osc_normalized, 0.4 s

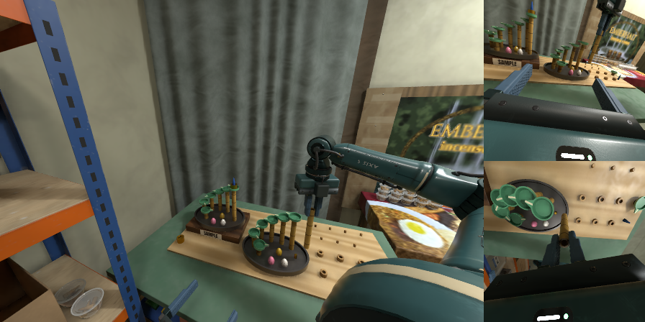R 310 -498 222, 0 -1 -100, -62 -79 1, 17. L 344 -157 111, 34 -94 7, -94 -34 0, 110. Base. Head -38 18. Camera 103 -57 530, 75 -58 -31, -61 -79 0

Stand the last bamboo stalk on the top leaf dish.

[0.115, 0.096, -0.110, 0.008, -0.004, 0.069, 0.74, 0.000, 0.000, 0.000, 0.000, 0.000, 0.000, -1.00, 0.000, 0.000, 0.000, 0.000, 0.000]
